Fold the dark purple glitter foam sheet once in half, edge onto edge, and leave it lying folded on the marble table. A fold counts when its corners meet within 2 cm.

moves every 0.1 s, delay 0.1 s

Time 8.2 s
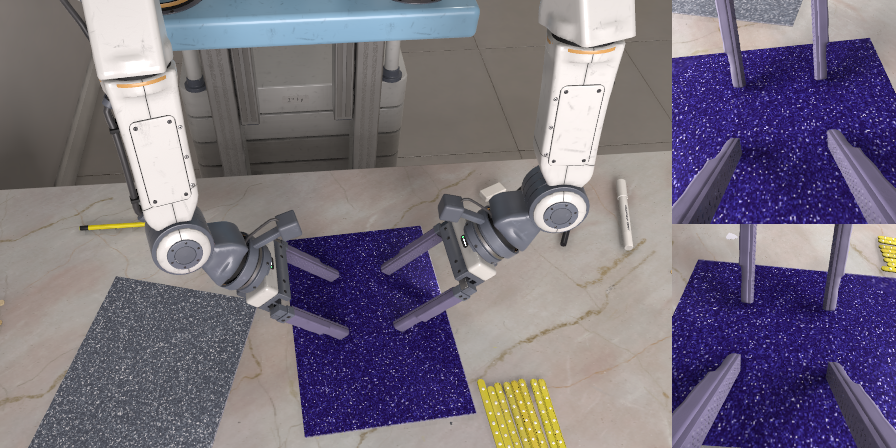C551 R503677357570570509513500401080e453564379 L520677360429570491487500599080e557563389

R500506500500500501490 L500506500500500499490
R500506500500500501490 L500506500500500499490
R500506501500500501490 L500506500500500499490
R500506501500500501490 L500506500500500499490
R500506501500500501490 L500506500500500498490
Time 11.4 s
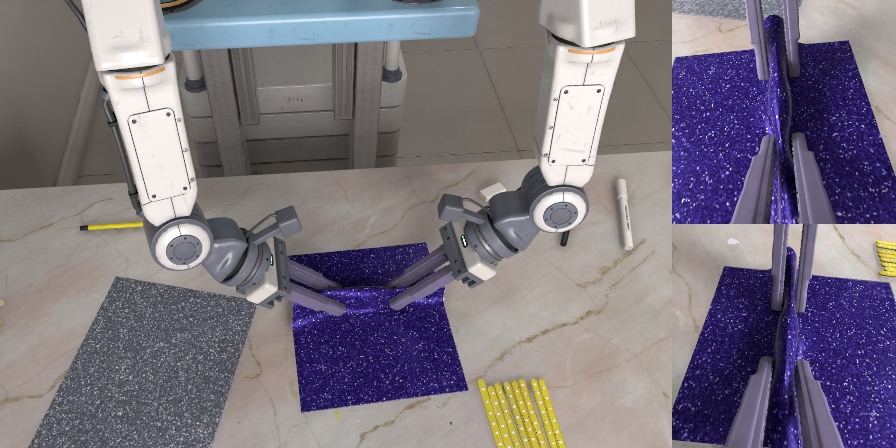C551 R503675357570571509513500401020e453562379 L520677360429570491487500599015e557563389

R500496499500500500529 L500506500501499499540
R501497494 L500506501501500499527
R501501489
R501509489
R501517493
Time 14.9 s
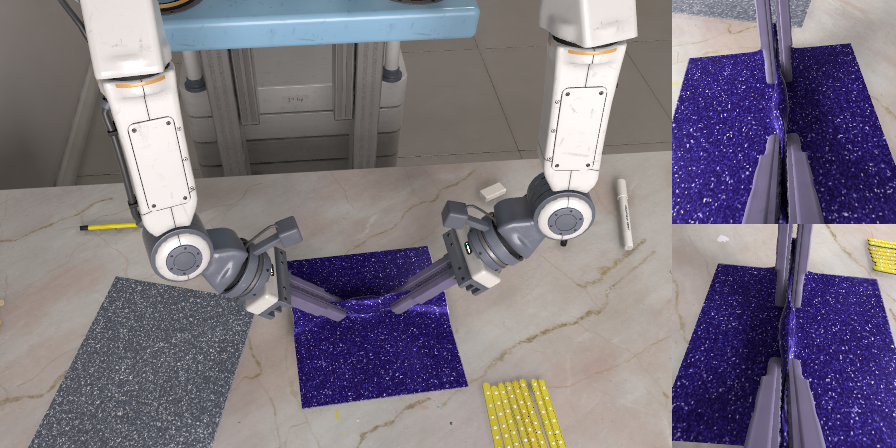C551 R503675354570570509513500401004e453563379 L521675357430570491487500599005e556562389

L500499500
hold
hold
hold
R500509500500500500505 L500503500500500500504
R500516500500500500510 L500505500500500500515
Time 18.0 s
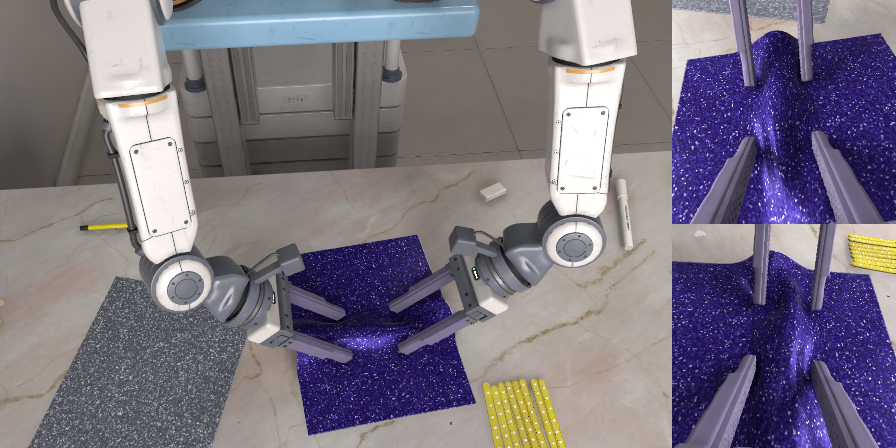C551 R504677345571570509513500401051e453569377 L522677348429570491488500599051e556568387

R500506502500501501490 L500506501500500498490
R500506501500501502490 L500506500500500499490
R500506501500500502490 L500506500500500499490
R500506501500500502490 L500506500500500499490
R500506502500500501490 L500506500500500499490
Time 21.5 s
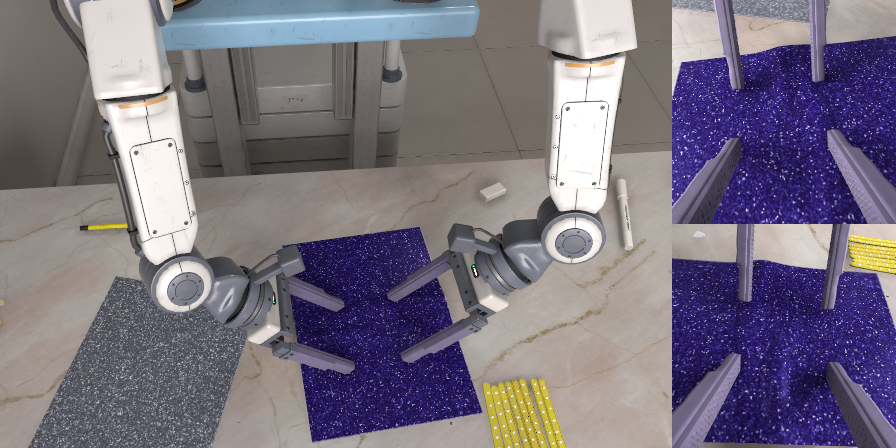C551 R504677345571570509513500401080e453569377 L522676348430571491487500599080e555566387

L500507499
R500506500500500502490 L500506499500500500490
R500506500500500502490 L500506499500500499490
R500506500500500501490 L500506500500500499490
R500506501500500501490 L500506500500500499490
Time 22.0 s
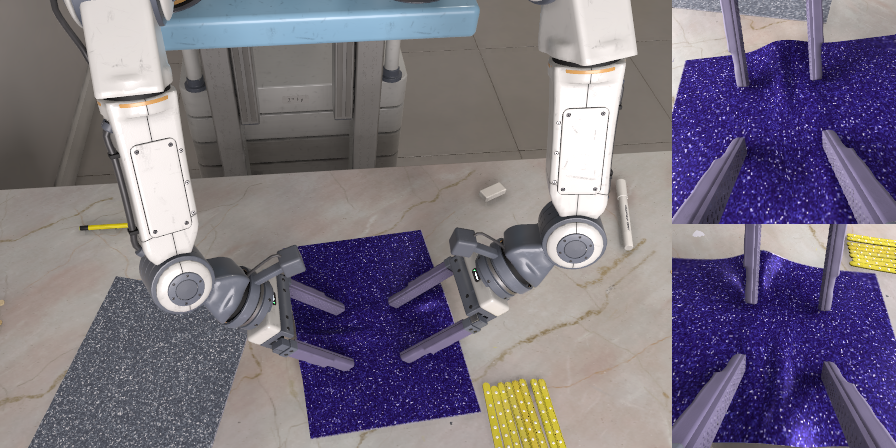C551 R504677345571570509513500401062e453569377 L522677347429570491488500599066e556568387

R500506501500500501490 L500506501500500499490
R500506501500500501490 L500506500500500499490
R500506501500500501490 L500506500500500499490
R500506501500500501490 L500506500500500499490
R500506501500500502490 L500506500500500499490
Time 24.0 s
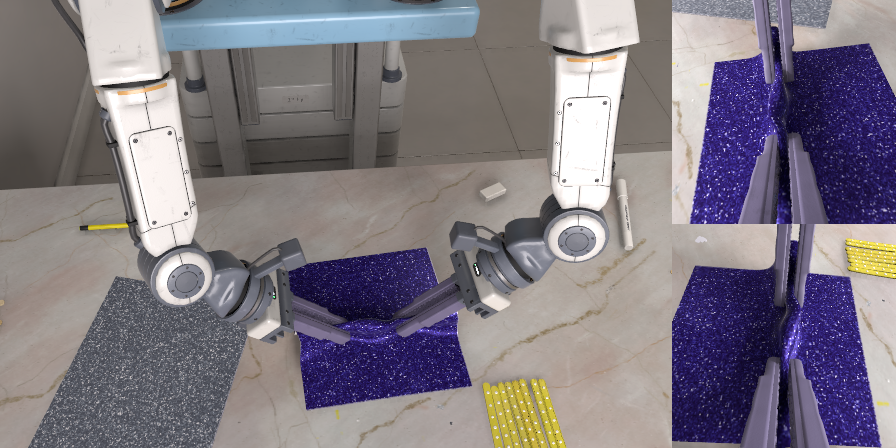C551 R504674345570571509513500401008e453567378 L522674347430571491487500599008e555565388

hold
R500509500500500500514 L500503500500500500504
R500516500500500500506 L500505500500500500512
R500516500 L500503500
R500510500500500500540 L500500500500500500540
R500507501500500500540 L500496500500500500540
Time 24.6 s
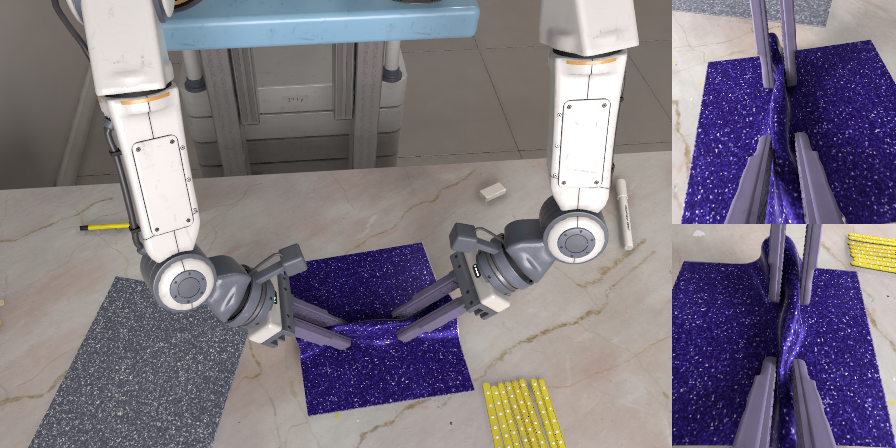C551 R505677345570571509513500401014e453569377 L522675347430571491487500599020e555566387

R499506501500500500540 L500496502500500500530
R499506501500500501528 L498497512
L497501521
L497509521
R500505501 L498516513
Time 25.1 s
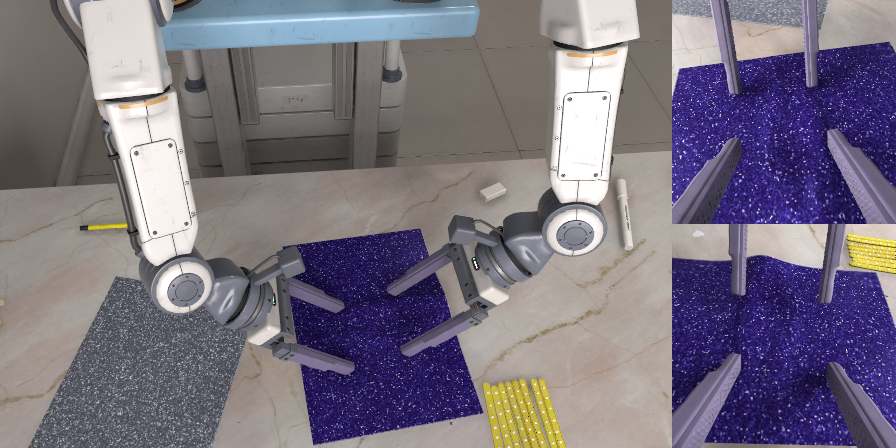C551 R504677345571570509513500401079e453569377 L521674350430571491487500599080e556564388

R500501501 L499516506
R500496503
R498495513
R497495522
R497502521
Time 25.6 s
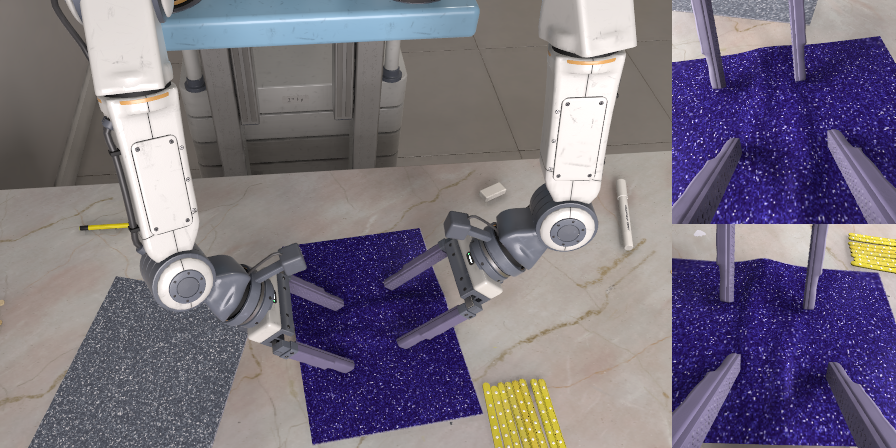C551 R504676346570571509513500401080e453568377 L521677354429570491487500599080e556565388

R498509514
R499510505
R500507501
R500506501500500500490 L500506501500500498490
R500506501500500501490 L500506501500500498490
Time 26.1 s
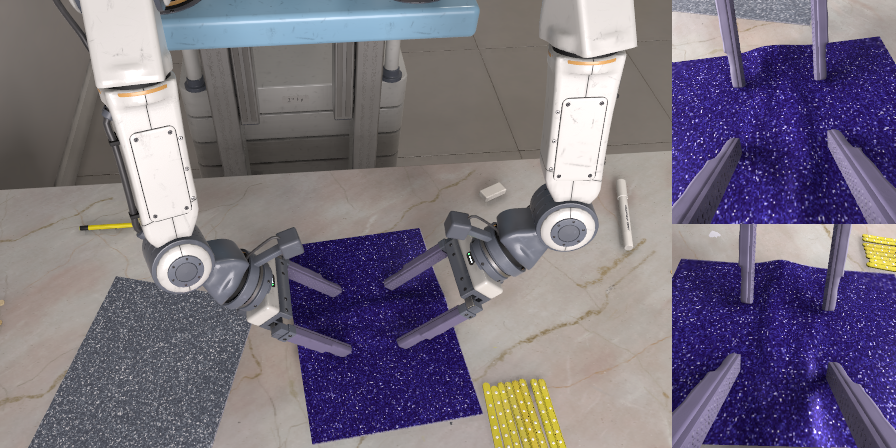C551 R504677351570570509513500401080e453566378 L521677354429570491487500599080e557566388

R500506501500500501490 L500506500500500498490
L500506500500500498490
L500506500500500499490
R500506501500500501490 L500506500500500499490
R500506501500500501490 L500506500500500499490
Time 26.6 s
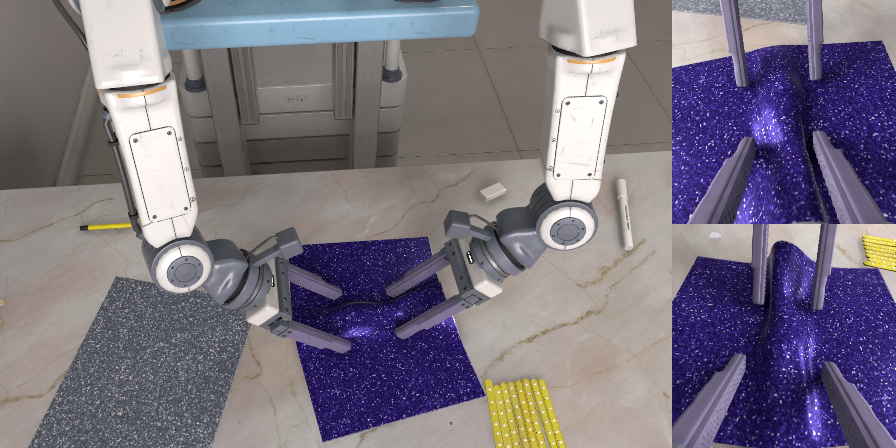C551 R504677351571570509513500401070e453567377 L521677354429570491487500599053e557565388

R500506501500500501490 L500506500500500498490
R500506500500500501490 L500506500500500498490
R500506500500500501490 L500506500500500498490
R500506500500500501490 L500506500501500499491
R500506500500501501490
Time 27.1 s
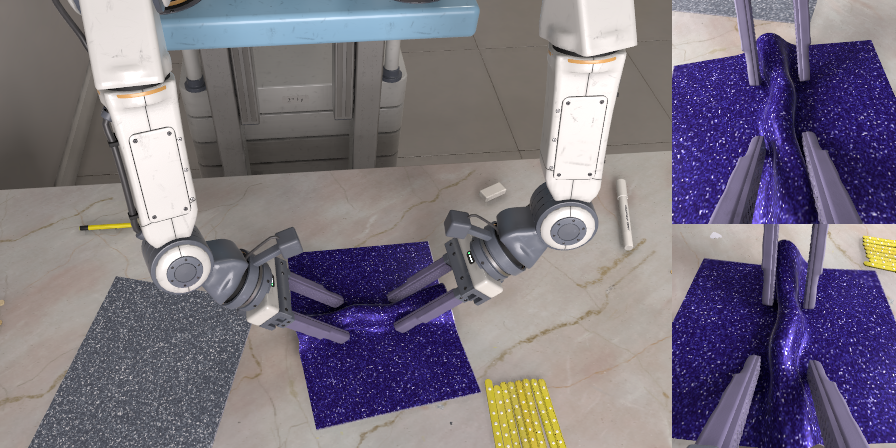C551 R504677351571570509513500401043e453567377 L521677354429570491487500599034e557565388

R500506500500501501490 L500507500501500499503
R500506501500500502493
L499506501
hold
R500505500500500501500 L499505501
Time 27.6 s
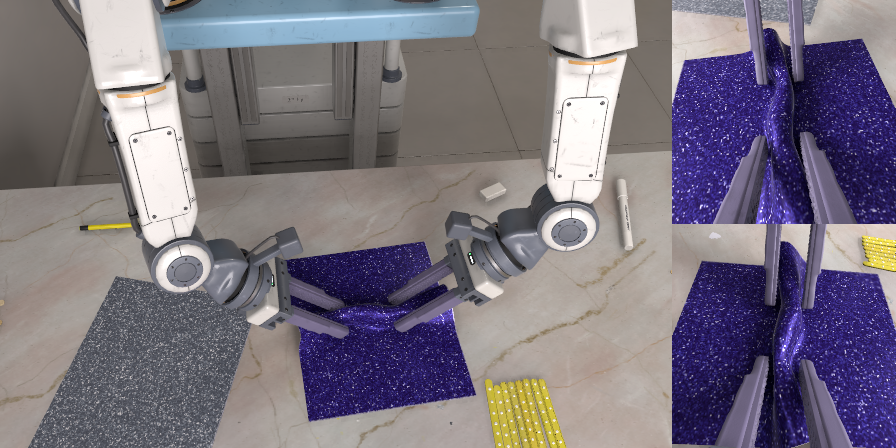C551 R504677351571570509513500401028e453566378 L521677353429570491487500599030e557566388

R500497500 L499497501
R500488500500500501490 L499489501500501499490
R500483500500500501490 L499483501500501499490
R500480500500500501491 L499480500500500499490
R500483500500500500491 L500483500500500499490
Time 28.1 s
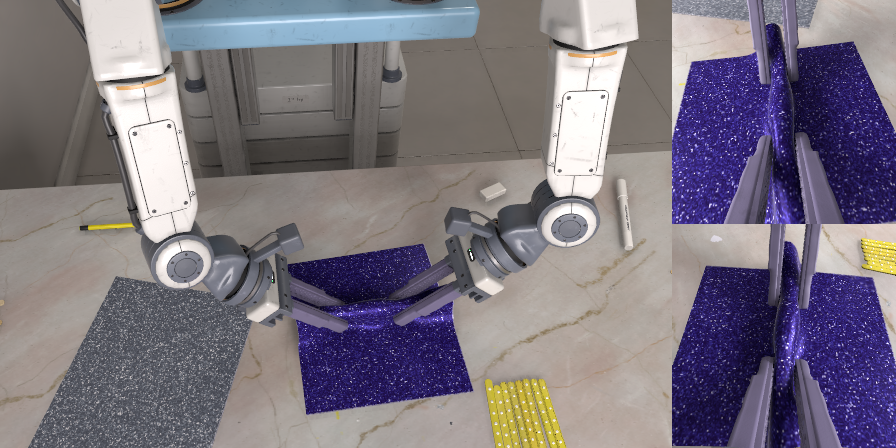C551 R504674351570571509513500401018e453564379 L521675354429570491487500599021e556563389

R500486500500500500495 L500487500500500500492
R500492501500500500495 L500491500500500500494
R500496500 L500495500500500500495
L500498500
hold
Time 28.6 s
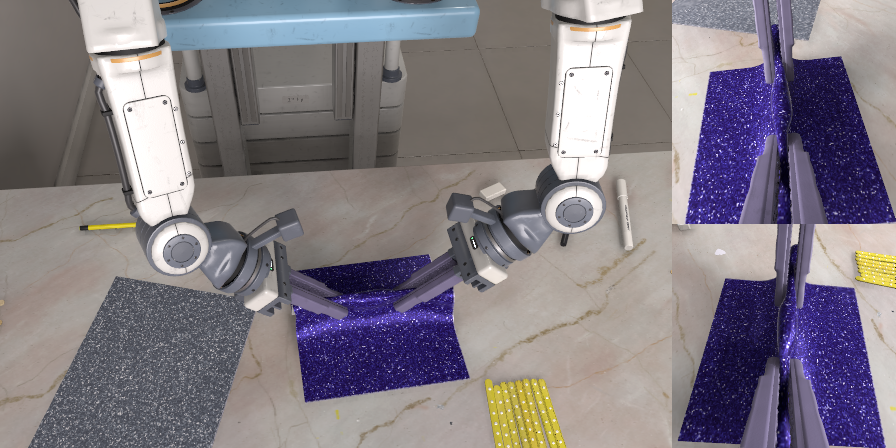C551 R504669351570571509513500401007e453559380 L521669354430571491487500599008e555558390

hold
R500507500500500500504 L500510500
R500514500500500500510 L500519500500500500511
R500518500 L500527500
R500516500500500500508 L500527500500500500519
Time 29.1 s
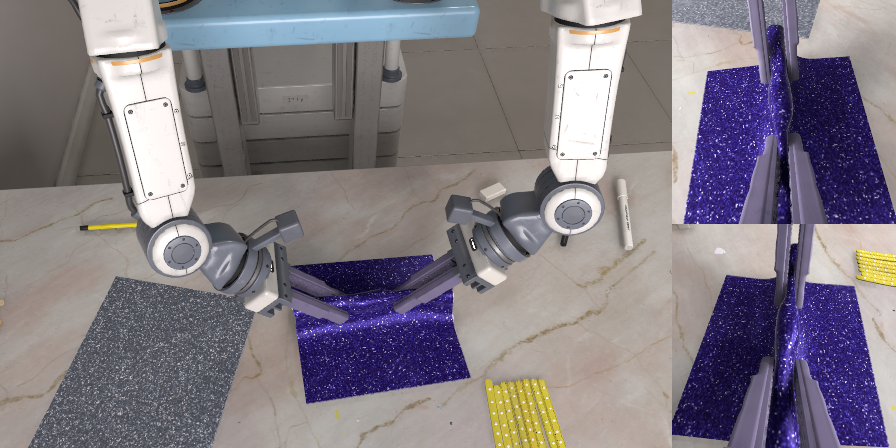C551 R504670351570571509513500401018e453561380 L521671354430571491487500599008e555560390

L500520500
R500504500500500500540 L500511500500500500540
R500499500500500500540 L500507501500500500540
R500497499500500500524 L500507502500501499523
hold
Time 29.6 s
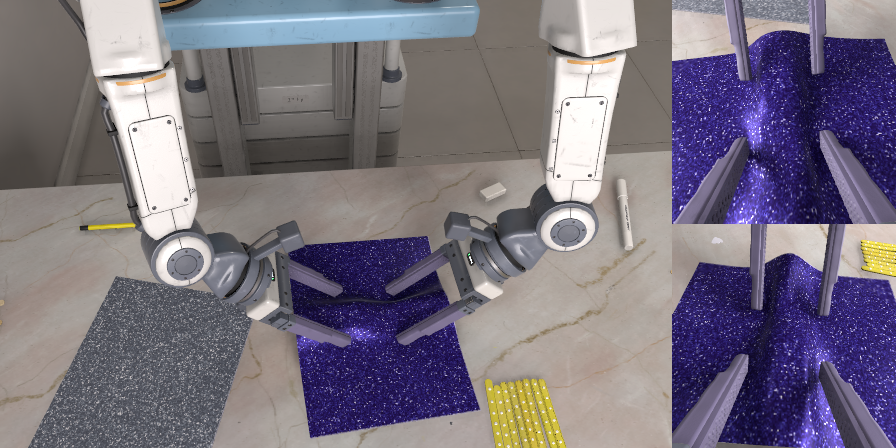C551 R504674351570571509513500401066e453564378 L521677353429570491487500599066e556565388

R500501497
R500509498
R500517498 L499506502
R500516500 L499501502
L499497501
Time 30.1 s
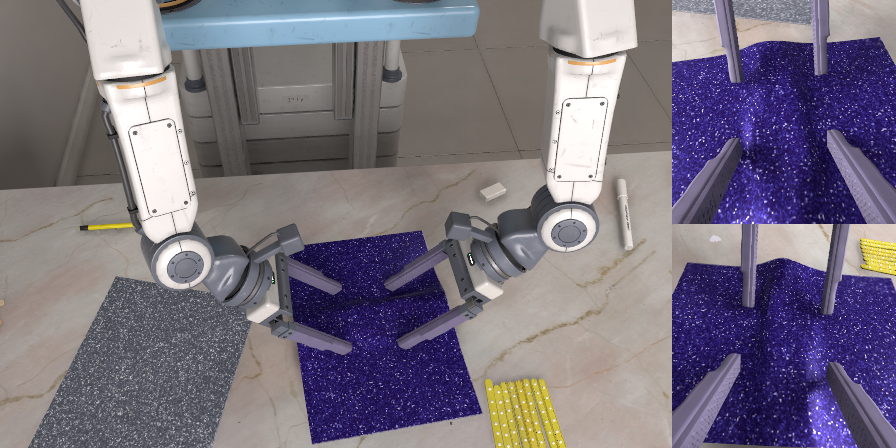C551 R504676351570571509513500401080e453565378 L521677353429570491487500599079e557566388

L499495500500500499500
L500496498
L501502498
L501509498
L500510499
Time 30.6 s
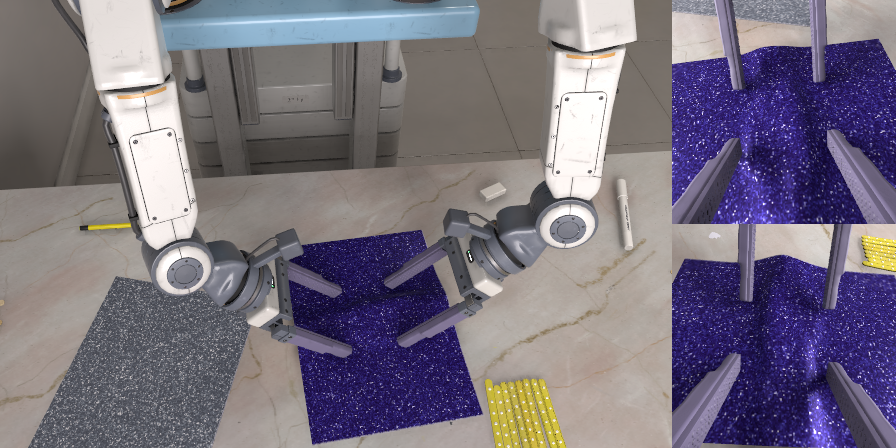C551 R504677351571570509513500401080e453567377 L521676353430571491487500599080e556564388

hold
R500506500500500501490 L500507500500500499490
R500506500500500501490 L500507500500500499490
R500506500500500501490 L500507500500500499490
R500506500500500501490 L500507500500500499490
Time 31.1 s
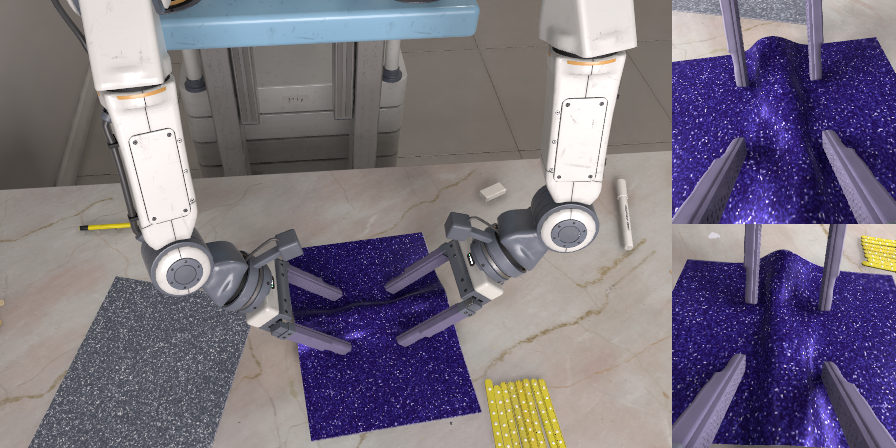C551 R504677351571570509513500401071e453567377 L521677353429570491488500599071e556566388

R500506501500500502490 L500507500500500498490
R500506501500500502490 L500507500500500498490
R500506501500500502490 L500507500500500498490
R500506501500500501490 L500507500500500498490
R500506501500500501490 L500507500500500498490
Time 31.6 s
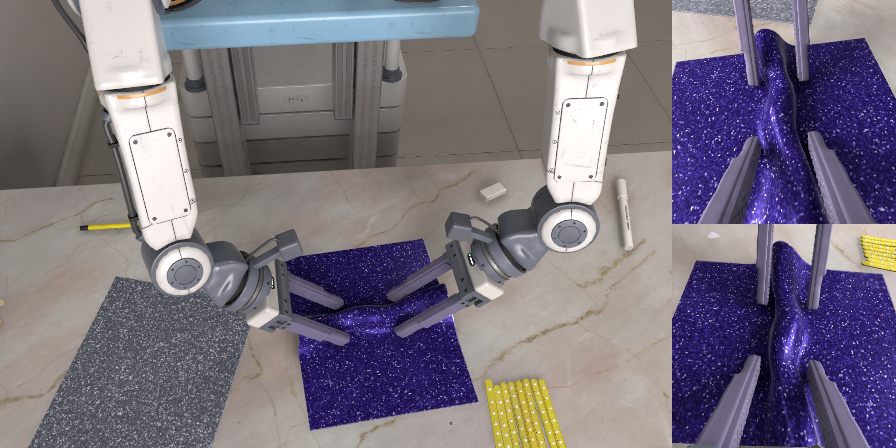C551 R504677351571570509513500401043e453567377 L521677353429570491488500599044e557566388

R500506501500500501490 L500507500500500498490
R500506501500500501493 L500507500500500499492
hold
R500505501 L499505500
R500497501 L499497500
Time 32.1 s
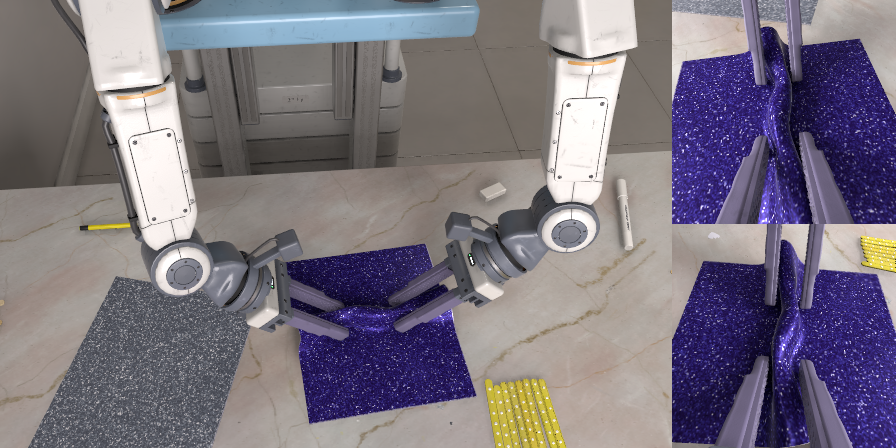C551 R504677351571570509513500401028e453567377 L521677353429570491488500599028e557566388

R500489501500500502490 L499489500501500498490
R500483501500500501490 L500483500501500498490
R500480500500500501491 L500480501500500499491
R500483500500500500491 L500483500500500500491
R500486500500500500495 L500487501500500500495
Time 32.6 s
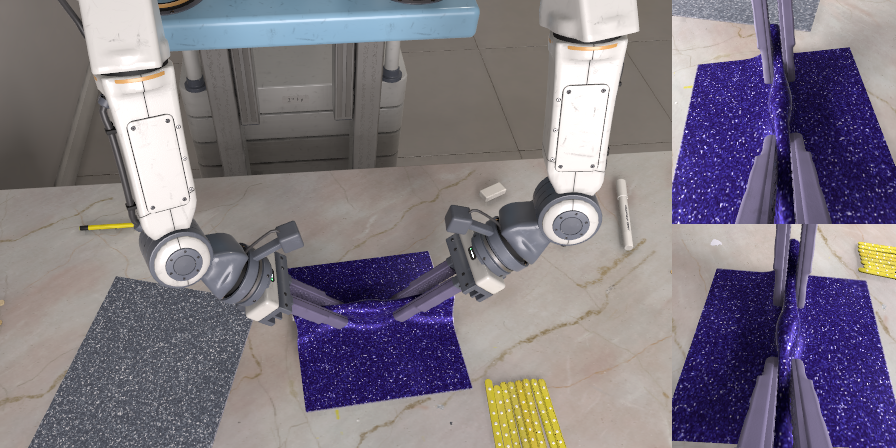C551 R504673351570571509513500401010e453563379 L521673353430571491487500599011e556562389

R500491500500500500495 L500491500500500500495
R500495500
hold
hold
R500500500500500500490
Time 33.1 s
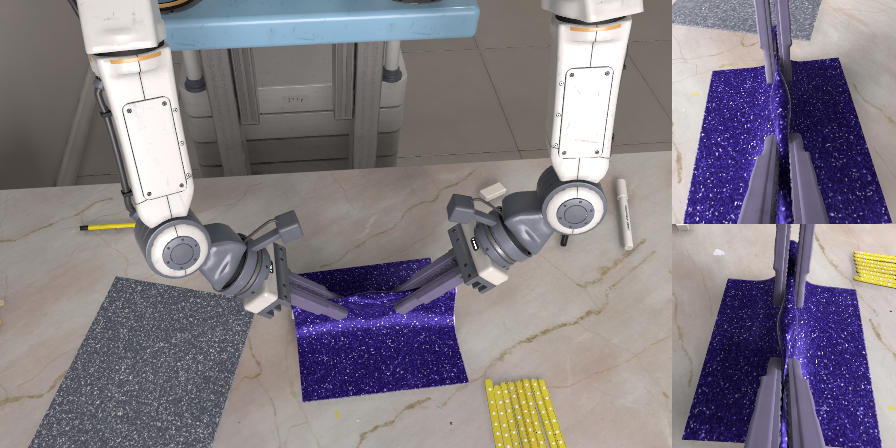C551 R504669351570571509513500401004e453560380 L521669353430571491487500599009e555559390

hold
hold
R500508500500500500515 L500510500500500500509
R500514500500500500514 L500520500500500500514
R500518500 L500527500500500500509
R500515500500500500508 L500527501500500500503
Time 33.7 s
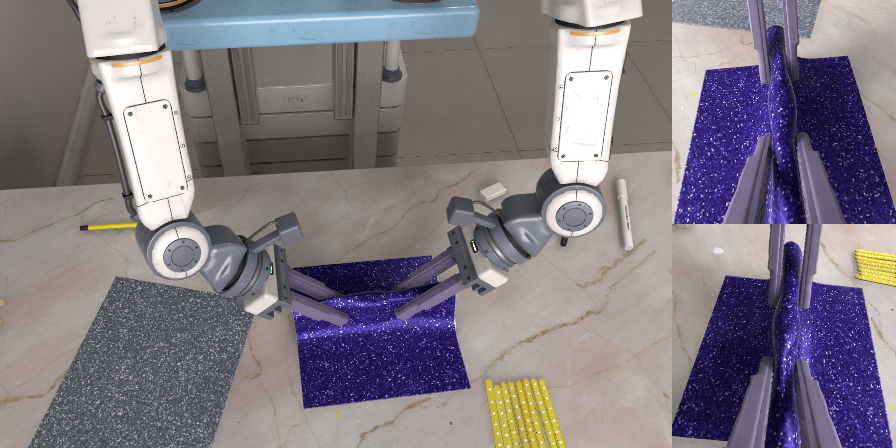C551 R504671351570571509513500401018e453561379 L521671353430571491487500599023e555560390

L500519500
R500504500500500500540 L500511500500500500540
R500499500500500500540 L500507501500500499540
R500497498500500500523 L500506501501500499524
R501497491
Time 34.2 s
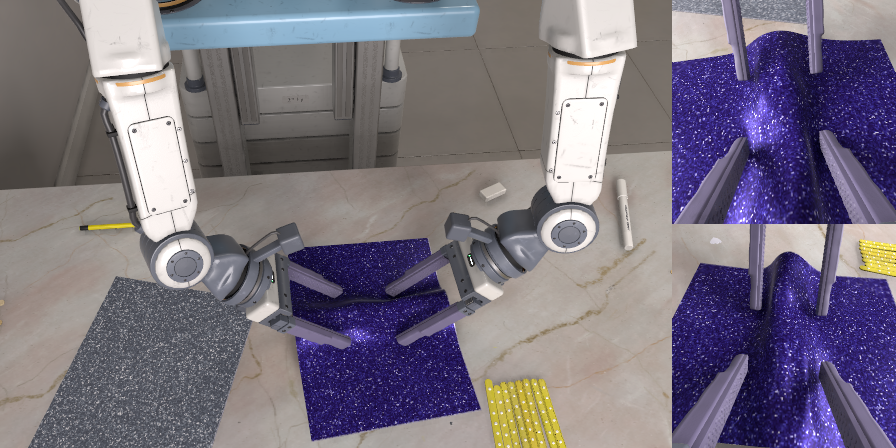C551 R504674351570571509513500401066e453564378 L521677353429570491488500599066e556566388

R502501485
R502510485
R502517490
R501516496 L500501501
L500497500
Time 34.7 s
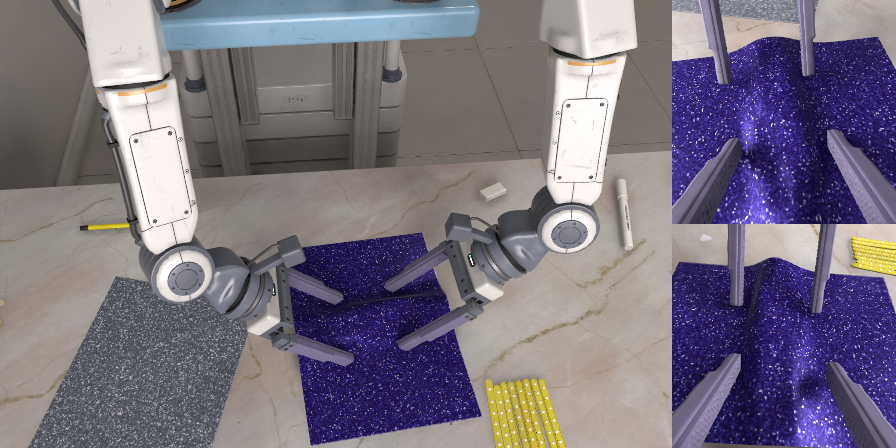C551 R504676347570571509513500401080e453567377 L521677353429570491488500599080e557566388

L501495492
L501496485
L502502484
L501509490
L500510496
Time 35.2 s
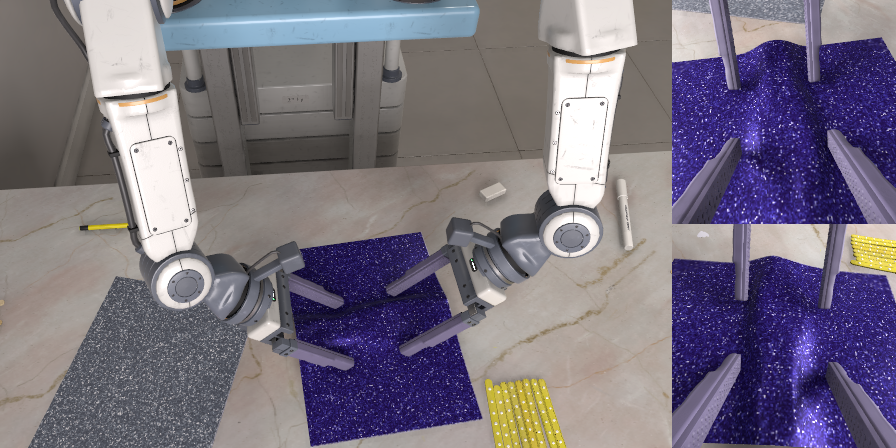C551 R504677346571570509513500401080e453569377 L522676350430571492488500599080e556566387

hold
hold
hold
R500501500
R500496499
R500495497
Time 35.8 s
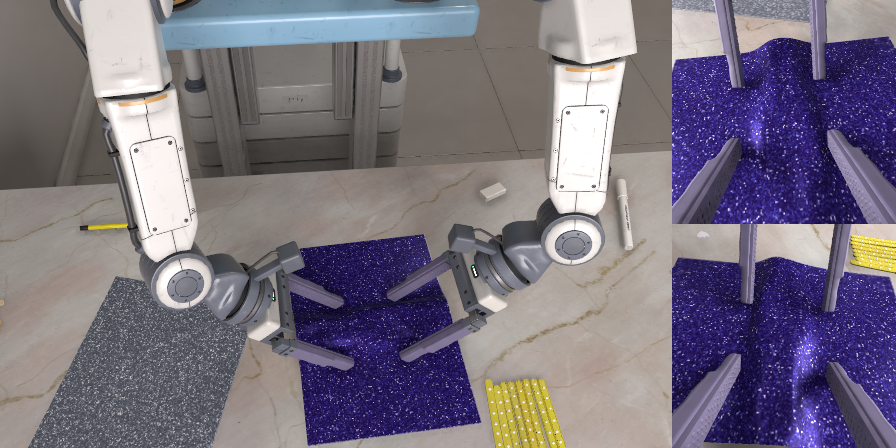C551 R504677346571570509513500401080e453569377 L522677349429570492488500599080e556568387

R501496495
R501502495
R501509496 L500506499
R500510498 L500501499
R500507499 L500497499
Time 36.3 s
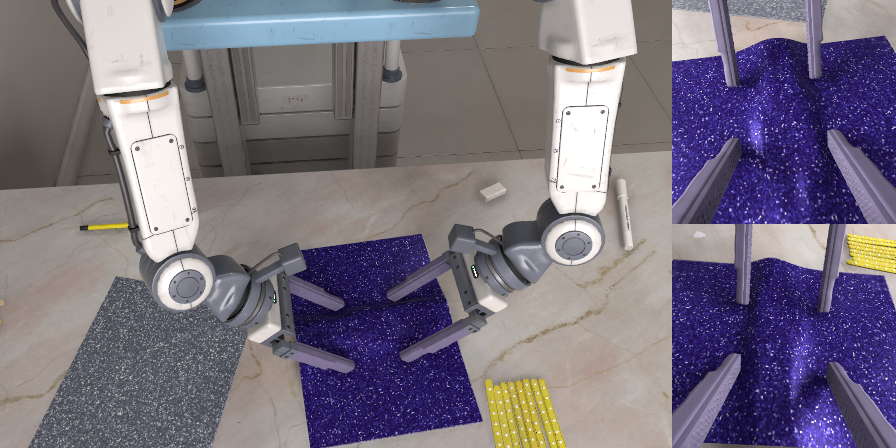C551 R504676345570571509513500401080e453569377 L522677349429570492488500599080e556568387

L500495497
L501496495
L501502495
L501509496
L500510498
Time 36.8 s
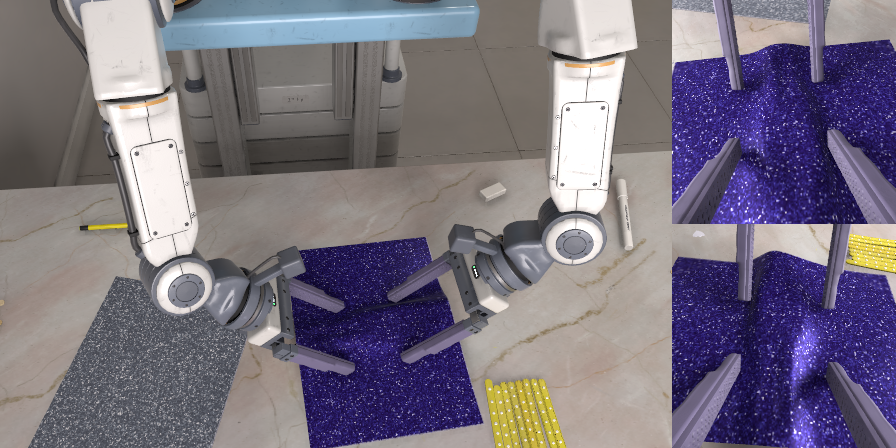C551 R505677345571570509513500401080e453570376 L522676348430571492488500599080e555567387

L500507499
hold
hold
R500506500500500501490 L500507500500499499490
R500506500500500501490 L500507500500499499490
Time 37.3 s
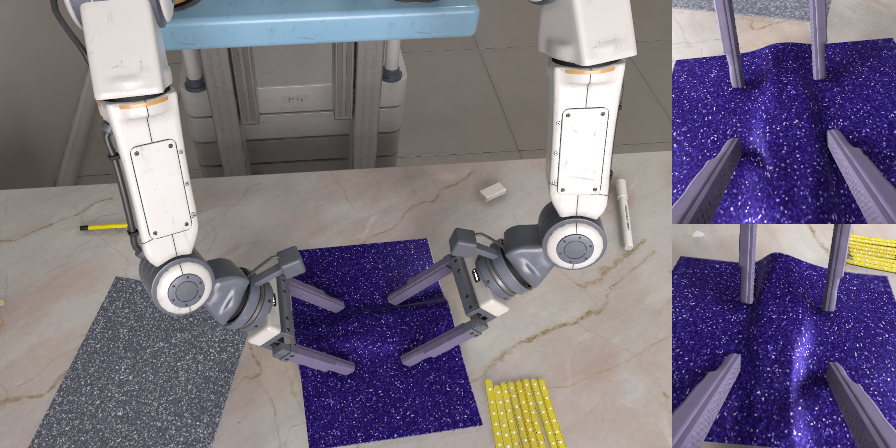C551 R505677345571570509513500401080e453570376 L522677347429570491488500599078e556568387

R500506501500500501490 L500507500500500499490
R500506501500500501490 L500507500500500499490
R500506501500500501490 L500507500500500499490
R500506501500500502490 L500507500500500498490
R500506501500500502490 L500507500500500498490
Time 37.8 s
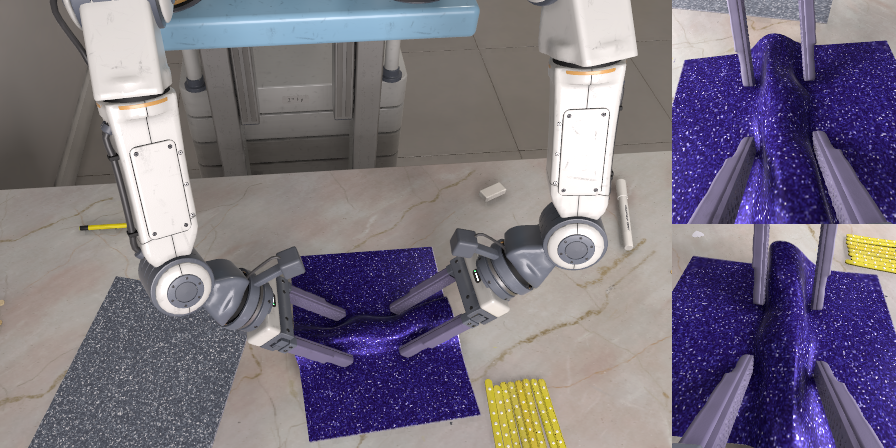C551 R504677345571570509513500401052e453570376 L522677347429570491487500599053e556569387

R500506501500500502490 L500507500500500498490
R500506501500500501490 L500507501500500499490
R500506501500500501490 L500507501500500499490
R500506501500500501490 L500507501500500499490
R500506501500500501490 L500507500501500499490
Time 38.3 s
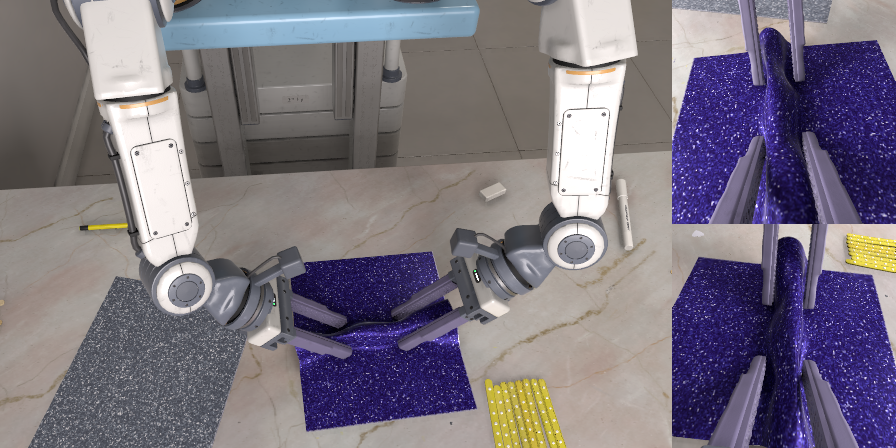C551 R505677345571570509513500401029e453570376 L522677347429570491488500599026e556568387

R500506501500500501490 L500507500501500498490
R500506501500500501490 L499507500501500498490
L499507501500500498494
R500506500500500501496
hold
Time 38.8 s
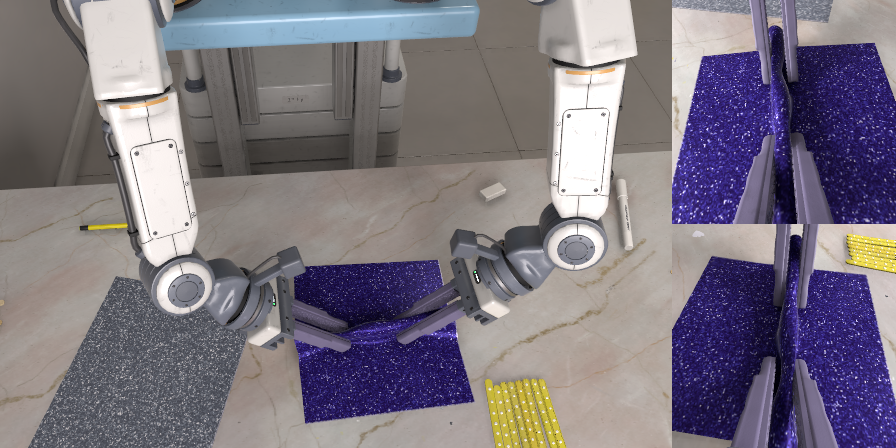C551 R505677345571570509513500401012e453570376 L522677347429570491488500599012e556568387

L499507502501500499500
R500505501500500501494 L499505502501500499494
R500498501500500501494 L499498502501500499494
R500491501 L499491501501500499495
R500490501 L499490501501500499495
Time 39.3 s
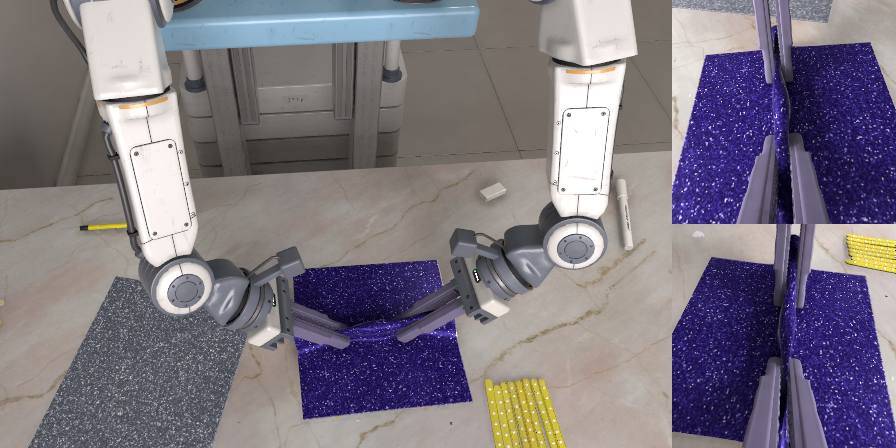C551 R504676345571570510513500401006e453570376 L522677347429570491487500599009e556568387

hold
L500497500500500500500
L500499500
hold
hold
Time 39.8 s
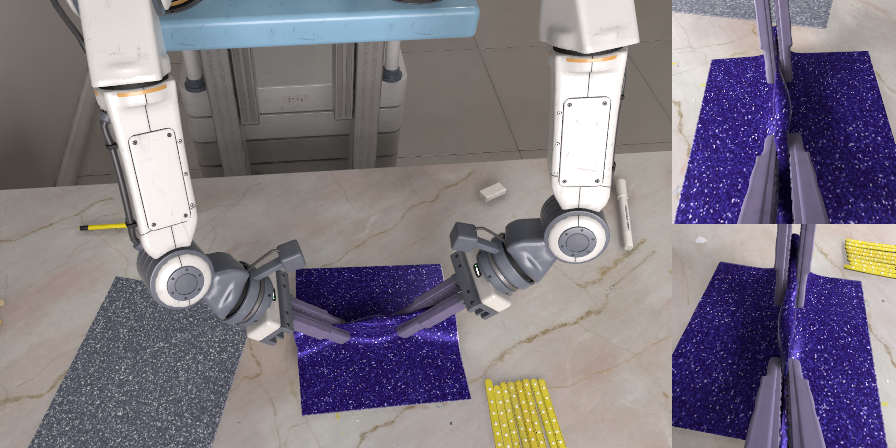C551 R504674345570570510513500401004e453567377 L522674347430571491487500599009e555565388

L500501500500500500527
hold
hold
hold
L500500500
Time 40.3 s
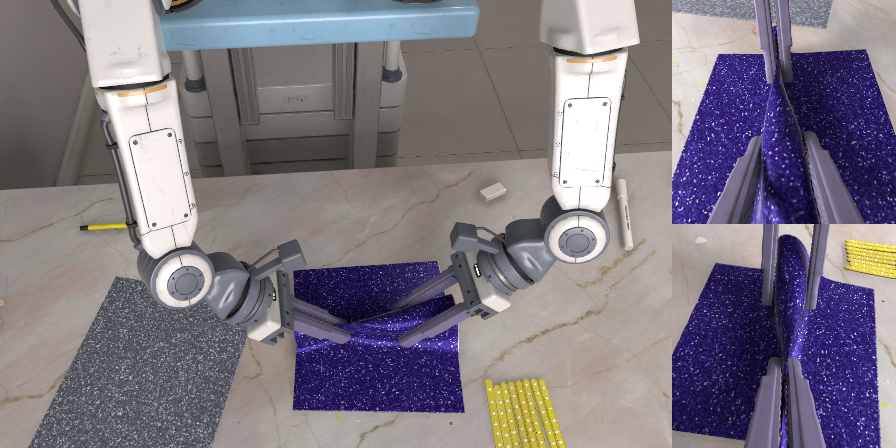C551 R505674345570570510513500401004e453567377 L522674347430571491487500599036e555566388

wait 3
R500508500499500500505 L500500500500500500524
R500515500499500500526 L500499500500500500540
R500516500 L500498500500500500539
R500510500500500500531
L500497500
L500498500
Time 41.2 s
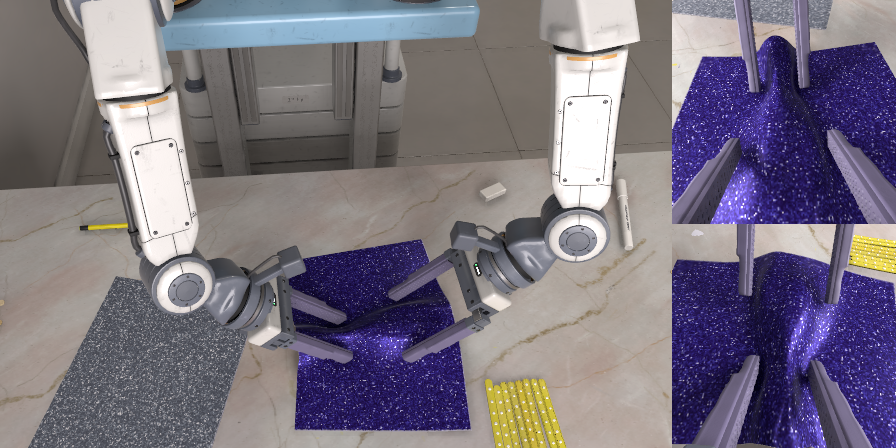C551 R505677344571570509513499401060e453570377 L522674347430571491487500599080e555565388

hold
L500499500
R500506502500500502500
hold
hold
hold
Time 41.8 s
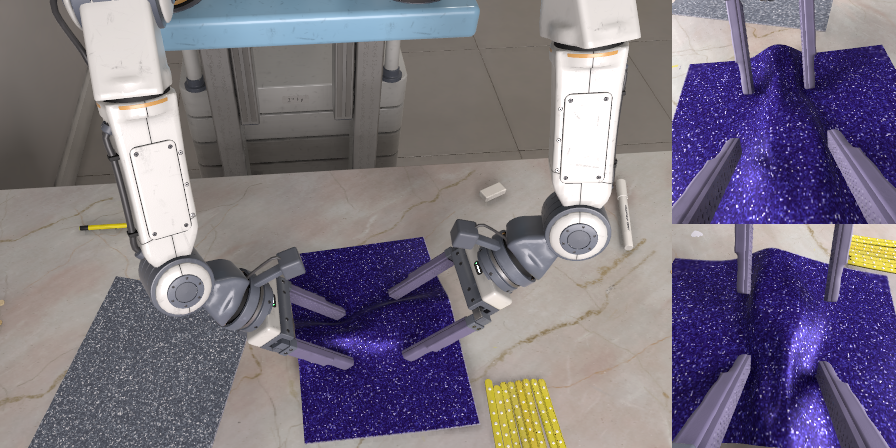C551 R505677344571570509513500401061e453570376 L522673347430571491487500599080e555565388

L500504498
L500508497
L500514497
L500517498
L500514498
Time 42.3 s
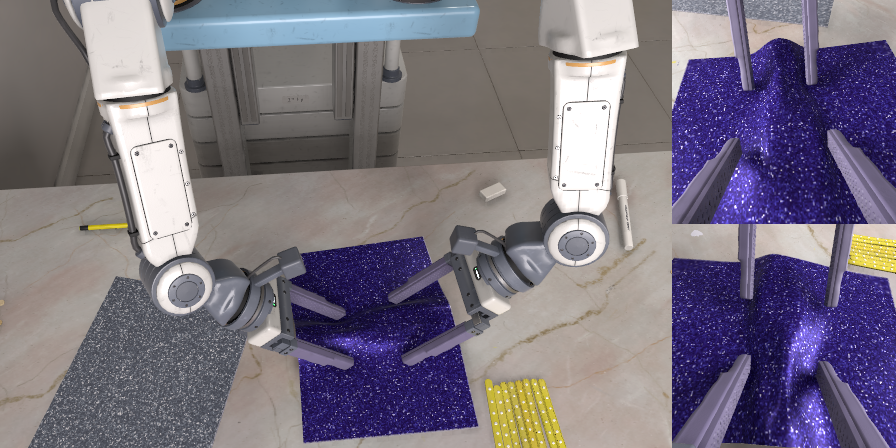C551 R505677344571570509513500401061e453570377 L522676347430570491488500599080e555566387

L500509499
hold
hold
hold
R500506502500500501490 L500507500500500498490
R500506502500500501490 L500507500500500498490
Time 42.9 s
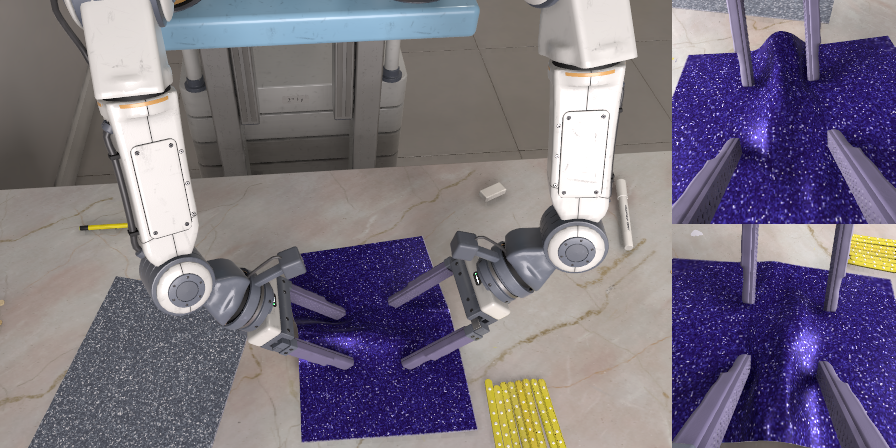C551 R505677344571570509513500401061e453570376 L522677346429570491488500599080e556569386

R500506501500500501490 L500507500500500498490
R500506501500500501490 L500507500500500499490
R500506501500500501490 L500507500500500499490
R500506501500500501490 L500507500500500499490
R500506501500500501490 L500507500500500498490
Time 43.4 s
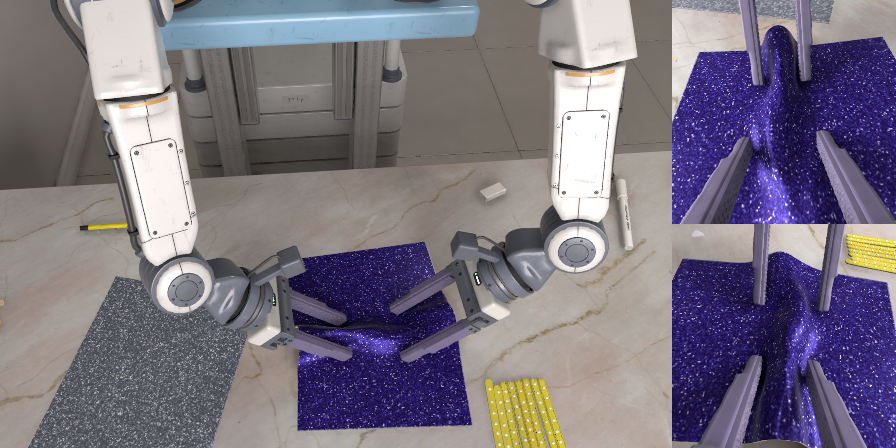C551 R504677345571570509513500401041e453570376 L522677346429570491488500599060e556569386

R500506500500500501490 L500507500500500498490
R500506500500500501490 L500507500500499498490
R500506500500500502490 L500507500500499499490
L500507500500500499490
R500506501500500502496 L500507501500500499490
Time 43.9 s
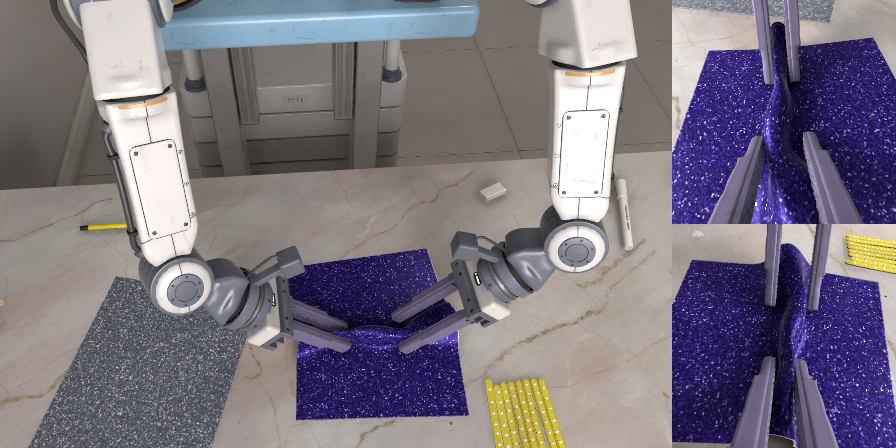C551 R504677345571570509513500401015e453570376 L522677346429570491487500599035e556569387

L500507501500500498490
L500507500500500498490
L500507500500500498490
L500507500500500498493
hold
